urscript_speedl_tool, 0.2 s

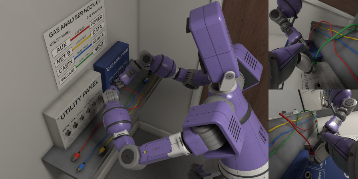R -96 1003 1109, -62 73 28, -40 2 -92, 7, tips 18 32 123, 15 62 125, 7 45 63, -10 43 56. L -155 1002 998, -58 73 36, -54 -1 -84, 2, tips 17 -35 124, 16 -60 125, 7 -45 63, -10 -43 56. Base. Camera 1108, 0 68 73, 100 0 0

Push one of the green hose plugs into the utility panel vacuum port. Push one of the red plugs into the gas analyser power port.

speedl(in_tool([-0.010, -0.001, 0.008, 0.00, 0.00, 0.00]), a=5) # right
rq_move(255) # right
set_thumb([0.000, 0.000, 0.000]) # right
set_index([0.000, 0.000, 0.000]) # right
set_middle([0.000, 0.000, 0.000]) # right
set_ring([0.000, 0.000, -0.006]) # right
speedl(in_tool([-0.010, 0.004, 0.007, 0.00, 0.00, 0.00]), a=5) # left
rq_move(255) # left
set_thumb([0.000, 0.000, 0.000]) # left
set_index([0.000, 0.000, 0.000]) # left
set_middle([0.000, 0.000, 0.000]) # left
set_ring([0.000, 0.000, 0.000]) # left
set_base([-0.002, 0.000, 0.00])
